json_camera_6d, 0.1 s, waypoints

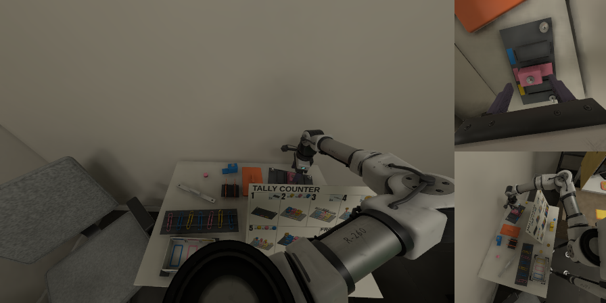R 333 106 750, 0 70 71, 24 -69 68, 73. Base. Camera 693, 0 -71 -71
{"arm": {"position": [0.333, 0.106, 0.750], "rotation": [-0.972, -0.168, 0.166, 0.237, -0.690, 0.684], "gripper": 0.073}, "base": [0.000, 0.000, 0.000]}

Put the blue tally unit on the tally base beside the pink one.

{"arm": {"position": [0.304, 0.088, 0.740], "rotation": [-0.995, -0.075, 0.072, 0.104, -0.703, 0.703], "gripper": 0.073}, "base": [0.000, 0.000, 0.000]}
